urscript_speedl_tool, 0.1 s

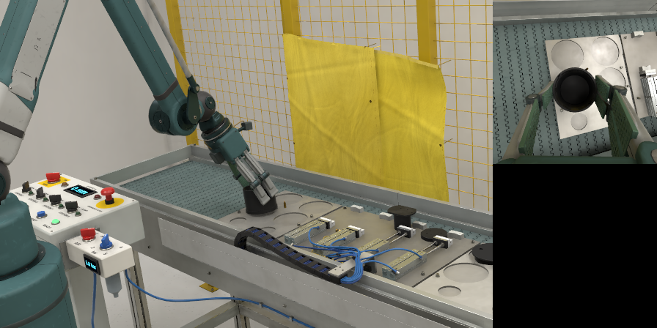R -49 693 1899, 42 90 11, 50 -13 -86, 90. Camera 753, -4 31 95, 99 12 0

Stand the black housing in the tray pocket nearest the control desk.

speedl(in_tool([0.001, -0.012, -0.003, 0.00, 0.00, 0.00]), a=5)
rq_move(130)
